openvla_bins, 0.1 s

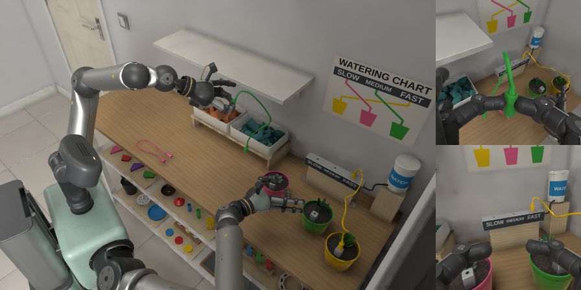R 221 140 1165, 82 -38 43, 57 55 -61, 37, tips 0 -28 129, 23 103 129, 0 27 130, -23 103 129. L 50 -133 1068, 87 25 43, 17 66 -73, 7, tips 0 15 129, 23 -77 145, 0 -10 131, -23 -78 145. Base. Camera 1107, -3 -74 -68

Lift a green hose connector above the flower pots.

128 128 128 128 128 128 73 128 128 128 128 128 128 128 128 128 128 128 128 136 132 124 129 130 128 0 128 128 128 128 128 128 128 128 128 128 128 128 128 128 128
